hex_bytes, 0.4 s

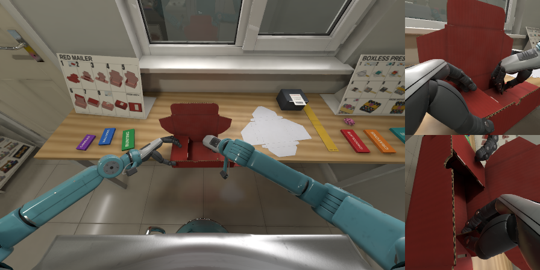R 44 540 321, 10 92 37, -80 -15 58, 0, tips 14 43 121, 24 54 124, 5 56 124. L -111 495 260, 77 64 -3, -23 24 -94, 63, tips 16 -10 125, 21 -83 126, 6 -91 124. Base. Head 0 54. Camera 1308, 0 81 58, 100 0 0

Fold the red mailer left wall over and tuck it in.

800800800800800800FFF8008008008008008008008008007D68888055EA6868162BD7FA8377F78017DF7F87EA7E8811800800800800800
